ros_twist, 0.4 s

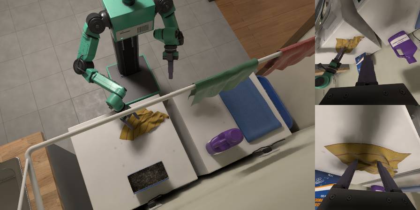R 577 -188 880, 42 31 -85, -59 81 0, 60. L 461 81 1076, 71 -24 -66, 50 84 23, 0. Camera 948 -281 2245, -29 18 -94, 40 92 6

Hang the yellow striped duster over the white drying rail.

right_twist: {linear: {x: -0.001, y: -0.001, z: -0.039}, angular: {x: 0.00, y: 0.00, z: 0.00}}
right_gripper: {position: 0.060}
left_twist: {linear: {x: 0.000, y: 0.000, z: 0.000}, angular: {x: 0.00, y: 0.00, z: 0.00}}
left_gripper: {position: 0.000}
